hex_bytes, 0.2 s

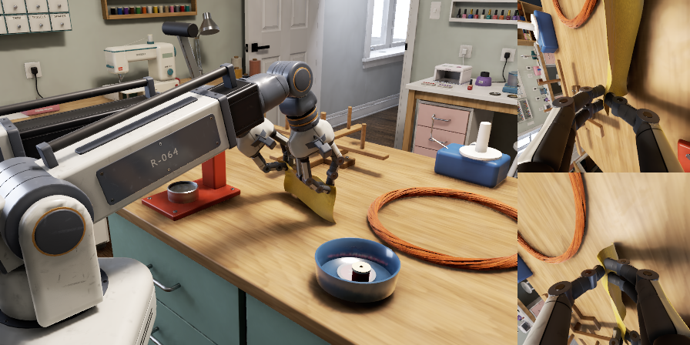R 140 375 883, 35 92 19, -87 39 -30, 0, tips 0 -7 145, 12 8 146, -12 11 146. L 61 377 1013, 64 68 36, -60 73 -31, 0, tips 0 9 146, 12 -6 148, -12 -5 147. Camera 1346, 0 37 93, 100 0 0

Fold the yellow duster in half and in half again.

83193582878A81B8F7FFF8008008008008008008008008008069397A07987C5833FFF800800800800800800800800800
